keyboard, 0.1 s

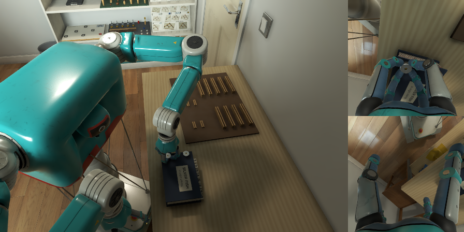R -152 649 189, -1 100 -1, 99 2 16, 126, tips 0 -72 123, 95 0 110, 0 72 123, -95 0 110. L -25 731 459, 0 100 0, 34 0 94, 18, tips 0 16 122, 16 0 122, 0 -16 122, -16 0 123. Base. Camera 1549, 0 74 67, 100 0 0

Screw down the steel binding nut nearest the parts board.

L> d1 r1 w1 e1 x15
